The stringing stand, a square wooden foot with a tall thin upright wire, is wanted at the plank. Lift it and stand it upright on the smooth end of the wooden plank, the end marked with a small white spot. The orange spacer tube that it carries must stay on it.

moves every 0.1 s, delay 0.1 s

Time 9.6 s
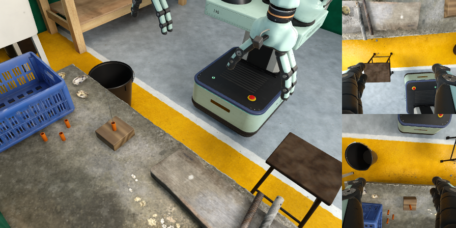C547 R482617486500600500574500433152t500408677i515590678m485590678e509515564 L566612393500600500426500567152t500592677i515409678m485409678e626516454

hold
R496500506 L493501502499500501500
R490500516 L482503506497500503500
R483499525 L469506511494500504500
R478499531 L460507513491500506500
R476500533 L454509515490500507500
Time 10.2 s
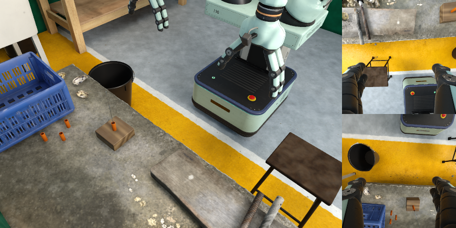C547 R476616495500600500574500433152t500408677i515590678m485590678e509514571 L554614397495600493426501567152t500592677i515409678m485409678e622515457

R475500534 L450510517489500508500
R477500532 L448510518489500509500
R480500528 L448510517489500509500
R486500518 L448509516489500509500
R494499508 L447511518489500509500
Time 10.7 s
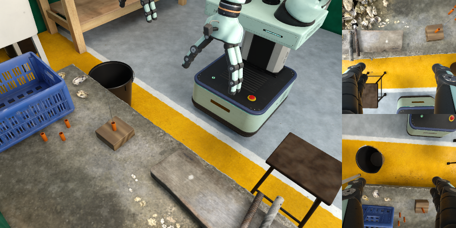C547 R465616510500600500574500433152t500408677i515590678m485590678e508512580 L527619405481595474425503567152t500592677i515409678m485409678e610516465

L447510517488500509500
L447510516488500509500e465510526
R500500499 L447509515488500509500
L448510514489499509500
L448510515489499509500
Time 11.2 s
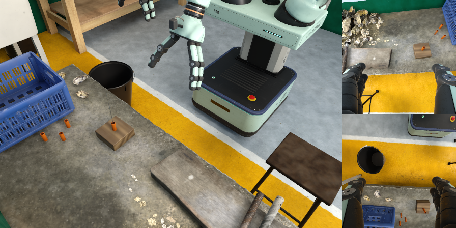C547 R465616510500600500574500433152t500408677i515590678m485590678e508512580 L499625413468584457424504565152t500592677i515409678m485409678e591522479

L446511515488500508500
L445512515488500508500
L445513514488500509500
L450513511488500509500
L455513508489500508500
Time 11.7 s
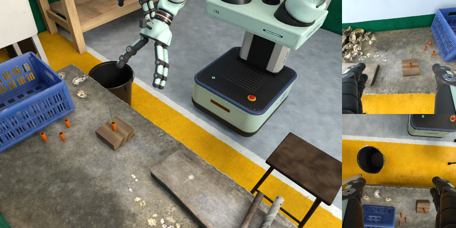C547 R465616510500600500574500433152t500408677i515590678m485590678e508512580 L472631420457569442423506564152t500592677i515409678m485409678e570540499

L465512504491500506500
R500500500 L476512500494500504500
L486508498496500503500
hold
hold
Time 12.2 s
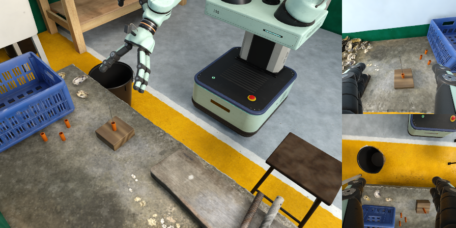C547 R465616510500600500574500433152t500408677i515590678m485590678e508512580 L460636421453561436423507563152t500592677i515409678m485409678e562555505

hold
hold
R500501500
R500504500e499504501 L500503500e499504502
R500509500e499509501 L500509500e499510502
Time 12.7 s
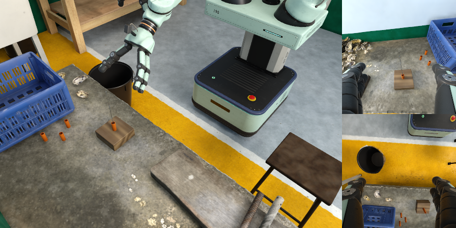C547 R465617510500600500574500433152t500408677i515590678m485590678e507513580 L460636421453560436423507563152t500592677i515409678m485409678e562555506

R500515500e500516501 L500516500e500516501
R501520500e500520500 L500520499e500521500
R500525500e499522499 L500525500e499524501
R500525500e499522499 L500525500e499524501
R500524500e499522500 L500524500e499523501
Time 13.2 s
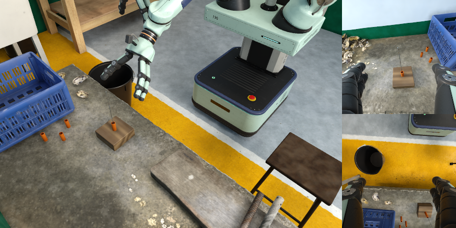C547 R465628510500600500574500433152t500408677i515590678m485590678e507523580 L460647421453560436423507563152t500592677i515409678m485409678e562566506

R500520500e500521500 L500520500e500521500
R500520500e501520500 L500520500e500520500
R500520500e500521500 L500521500e500520500
R501520500e500520501 L500520500e500520500
R500520500e500520500 L500520500e500520500
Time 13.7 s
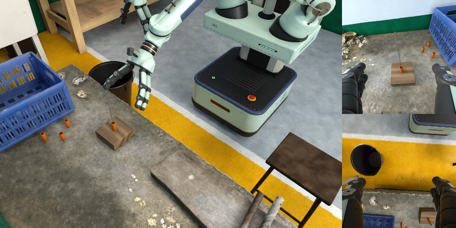C547 R465640510500600500574500433152t500408677i515590678m485590678e507534580 L460659421453560436423507563152t500592677i515409678m485409678e561577506

R500519500e501520500 L500518500e500519500
R500519500e501520500 L500520500e501519500
R500520500e500521500 L500520500e500520500
R500520500e500521500 L501520500e500520501
R500520500e500521500 L500520500e500520501
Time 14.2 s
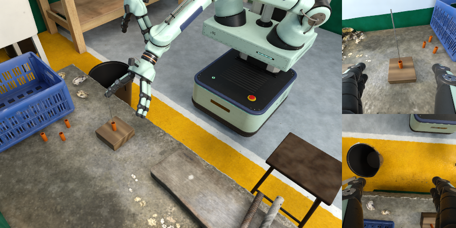C547 R465650510500600500574500433152t500408677i515590678m485590678e507545580 L460669421453560436423507563152t500592677i515409678m485409678e562588506

R500520500e500520500 L500520500e500520500
R500519500e500520500 L500520500e500519500
R501516500e501519501 L500516500e501517500
R500509500e502515502 L500509500e502512499
R500503500 L500503500
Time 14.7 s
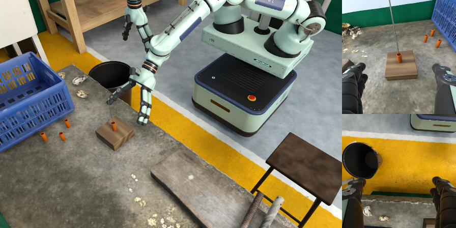C547 R465659510500600500574500433152t500408677i515590678m485590678e507555580 L460678421453560436423507563152t500592677i515409678m485409678e562597506

hold
hold
hold
hold
L496507495t500499500i500501500m500501500
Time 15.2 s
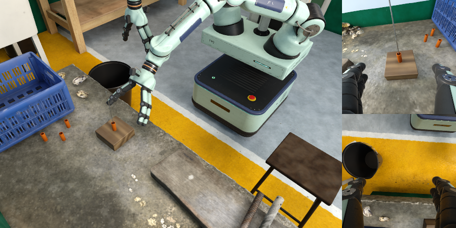C547 R465659510500600500574500433152t500408677i515590678m485590678e507555580 L460678421453560436423507563152t500592677i515409678m485409678e562598506

L491516489500501501500t500496500i500504500m500504500
R500501500 L487524483t500492500i500508500m500508500
L484525482t500490500i500509500m500509500
L484525482i500503500m500503500
L486523484t500495502i500504501m500504501
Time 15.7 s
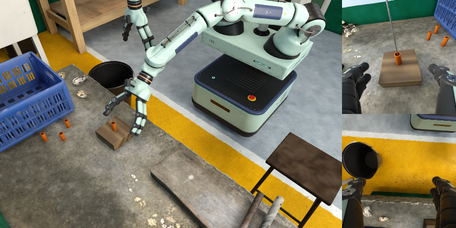C547 R465659510500600500574500433152t500408677i515590678m485590678e507555580 L453689413452560436423506563140t500581677i515419678m485419678e560614495

L489517488t500503500i500501500m500501500
L492512491t500501499i500504499m500504499
L495506495t500498499i500503499m500503499
Lt500497500i500501500m500501500
Lt500486502i500510502m500510502
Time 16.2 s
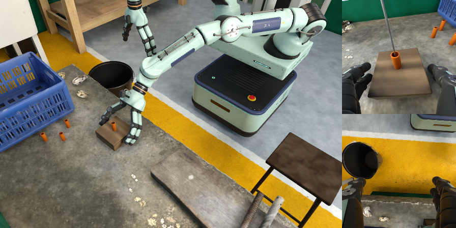C547 R465659510500600500574500433152t500408677i515590678m485590678e507555580 L450695409452560436423506564135t500580677i515423678m485423678e560626489

Lt500500499i500501500m500501500
Lt500499500i500502500m500502500
Lt500505499i500498499m500498499
Lt500498499i500503499m500503499
Lt500494499i500506499m500506499
Lt500491500i500509500m500509500
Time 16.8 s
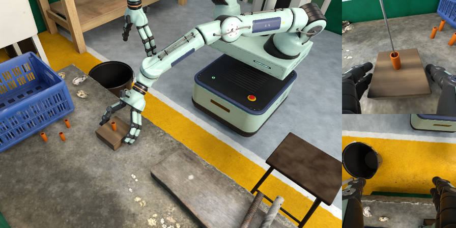C547 R465659510500600500574500433152t500408677i515590678m485590678e507555580 L450695409452560436423506564122t500574677i515429678m485429678e560626489

Lt500490500i500510500m500510500
Lt500491500i500511500m500511500
Lt500493500i500499500m500503500
Lt500501501i500504501m500504501
Lt500489502i500513501m500512501
Lt500479501i500523500m500521500
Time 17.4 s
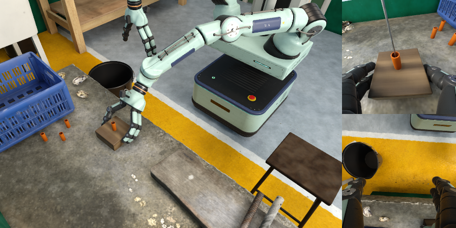C547 R465659510500600500574500433152t500408677i515590678m485590678e507555580 L450695409452560436423506564108t500566677i515435678m485437678e560626489

Lt500474499i500523499m500522499
Lt500471498i500525499m500524499
L500499500
L500496500
L500489500m500524498
L500478500
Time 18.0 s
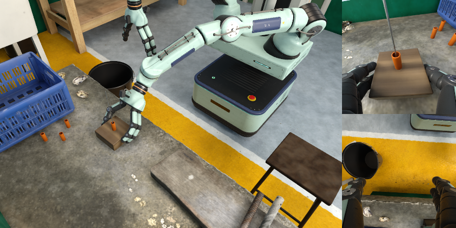C547 R465659510500600500574500433152t500408677i515590678m485590678e507555580 L450693409452560436423506564104t500565677i515438678m485439678e560624489

L502467499500501500500
L507457496500501500500
L516458489500501500500
L527468482500502500500
L537483474
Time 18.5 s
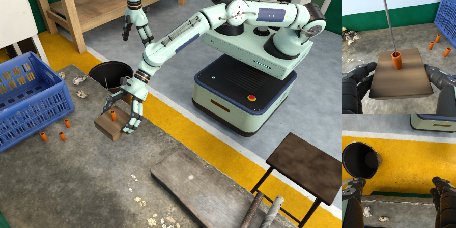C547 R465659510500600500574500433152t500408677i515590678m485590678e507555580 L456675405450560437425506566104t500565677i515438678m485440678e564604490

L542492471500502500500
L543497470
L544498469500501499500
L544498468500501499500
L544498468500502500500
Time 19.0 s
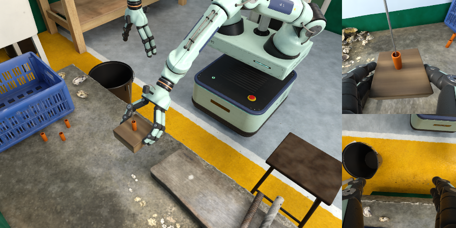C547 R465659510500600500574500433152t500408677i515590678m485590678e507555580 L478673389448560439427507568104t500565677i515438678m485440678e571589485

L544499468
L543500469500501500500
L543500469500502500500
L543500468
L544500467500501500500e525490470
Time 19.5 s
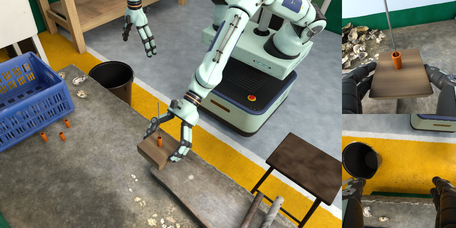C547 R465659510500600500574500433152t500408677i515590678m485590678e507555580 L501674372446559440429507570104t500565677i515438678m485440678e581581472

L543499469501502500500e526491471
L541500472e526492472
L537503475500502500500
L529507480
L518510487
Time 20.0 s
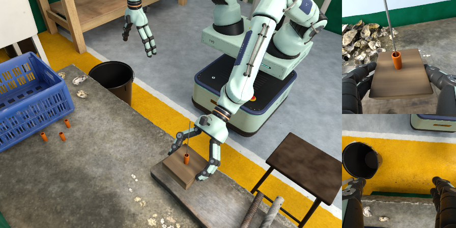C547 R465659510500600500574500433152t500408677i515590678m485590678e507555580 L521676357444560442431506572104t500565677i515438678m485440678e593579459

L509509494
L503505498
hold
hold
hold
L500500500
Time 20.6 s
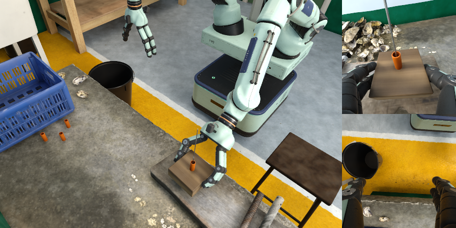C547 R465659510500600500574500433152t500408677i515590678m485590678e507555580 L523678356444560442431506572104t500565677i515438678m485440678e593581457

L500502500
L501505500
L501505500
L501505501
L500504501
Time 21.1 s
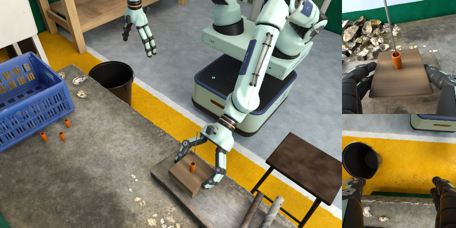C547 R465659510500600500574500433152t500408677i515590678m485590678e507555580 L523681356444560442431506572104t500565677i515438678m485440678e592582457

L500505501
L500505500
L501505500
L501504500
L501504501
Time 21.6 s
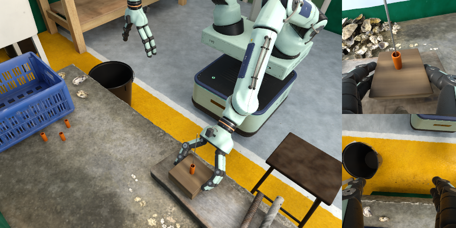C547 R465659510500600500574500433152t500408677i515590678m485590678e507555580 L523684356444560442431506572104t500565677i515438678m485440678e591584457

L500503501
L500502501
L500499500
hold
hold
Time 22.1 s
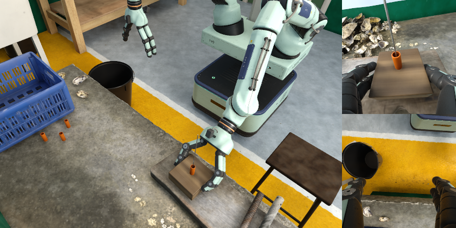C547 R465659510500600500574500433152t500408677i515590678m485590678e507555580 L523685356444560442431506572105t500566677i515438678m485439678e591585456

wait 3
Lt500486500i500512500m500512500
Lt500499500i500500501m500500501
L499499501t500501500i500499500m500499500
hold
Li500500499m500500499
Lt500501500i500499500m500499500
Lt500505500i500496500m500495500
Lt500508500i500491500m500490500
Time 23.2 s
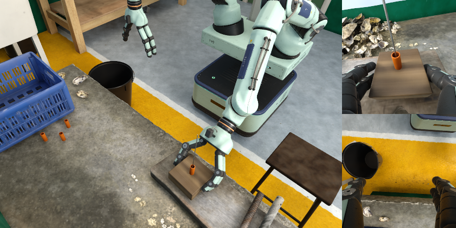C547 R465659510500600500574500433152t500408677i515590678m485590678e507555580 L523684356444559442431506572112t500569677i515434678m485435678e591585457

Lt500509500i500489500m500489500
Lt500509500i500489500m500489500
Li500494500
hold
hold
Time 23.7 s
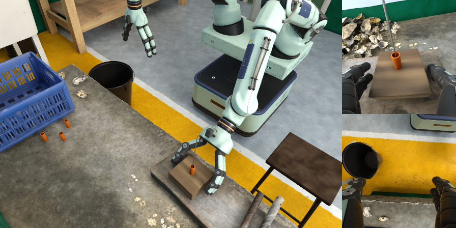C547 R465659510500600500574500433152t500408677i515590678m485590678e507555580 L523684356444560442431506572136t500580677i515422678m485422678e591585457

hold
L502497502t500499500
L506492505
L510484509
L513477513
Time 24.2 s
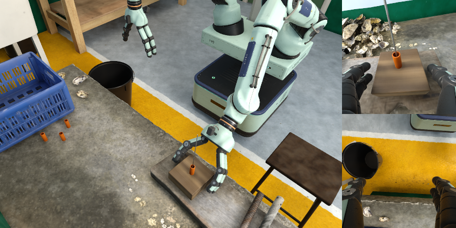C547 R465659510500600500574500433152t500408677i515590678m485590678e507555580 L525681358444559442431506572136t500580677i515422678m485422678e592581458

L517470518
L522465521e518462519
L523463523e521461521
L521463522e524463521
L518468519e524468518
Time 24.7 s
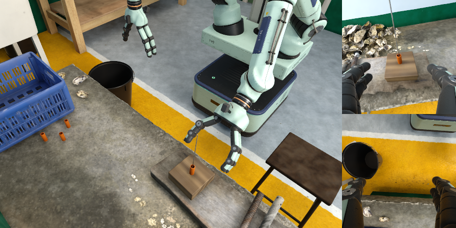C547 R465659510500600500574500433152t500408677i515590678m485590678e507555580 L536663368444559442431506572136t500580677i515422678m485422678e601562469

L515474516e521475514
L510483510e515483509
L504492504e508492503
L501499501e503498500
Le501500500
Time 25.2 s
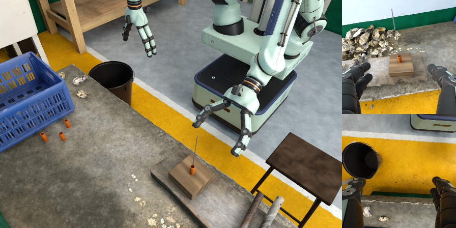C547 R465659510500600500574500433152t500408677i515590678m485590678e507555580 L540656373444559442431506572136t500580677i515422678m485422678e607554473

hold
hold
hold
hold
hold
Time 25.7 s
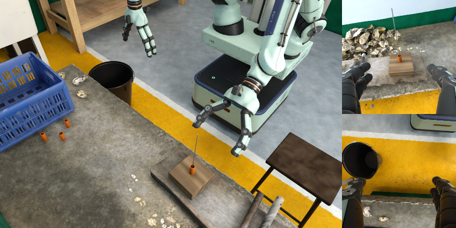C547 R465659510500600500574500433152t500408677i515590678m485590678e507555580 L540656373444560442431506572136t500580677i515422678m485422678e608554473

hold
hold
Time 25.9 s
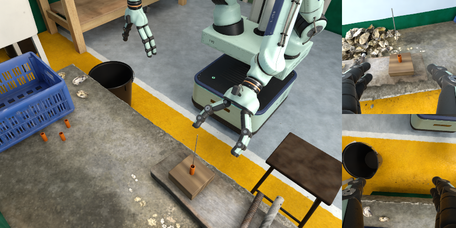C547 R465659510500600500574500433152t500408677i515590678m485590678e507555580 L540656373444560442431506572136t500580677i515422678m485422678e608554473

hold
hold
hold
hold
hold
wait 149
done
